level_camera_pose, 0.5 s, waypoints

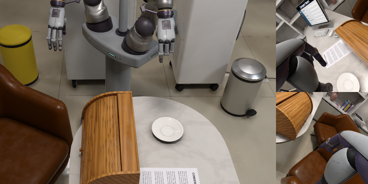R -301 937 1325, 0 100 0, -7 0 -100, 106, tips 16 -12 136, 28 115 137, 6 116 138, -18 116 134. L 152 845 1125, 8 99 -6, -7 7 100, 20, tips 17 -21 137, 25 -79 139, 6 -37 99, -11 -31 89. Camera 1228, 4 68 73, 100 -6 0
R425734581500600500493500400106t500500500i500500500m500500500r500500500 L538711531508599494493507600020t500500500i500500500m500500500r500500500

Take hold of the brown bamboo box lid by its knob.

R417733589500600500486500401106 L518716517516598488488514598012t500496500i499503500r500501500
